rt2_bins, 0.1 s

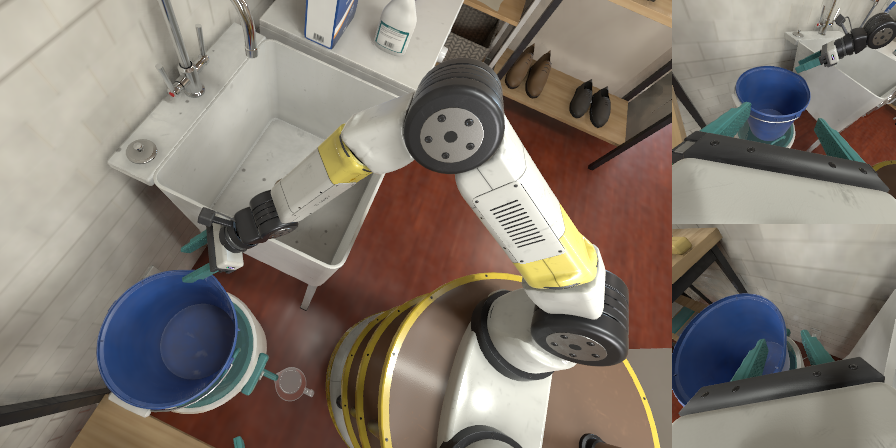R 754 8 301, 56 47 -68, 60 -80 -5, 58. L 523 287 393, 63 -58 -51, -68 -73 0, 110. Camera 477 92 1038, 3 -40 -92, -90 -40 14

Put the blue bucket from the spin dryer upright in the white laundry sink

0 133 132 121 128 128 128 121 128 128 128 128 128 128 0
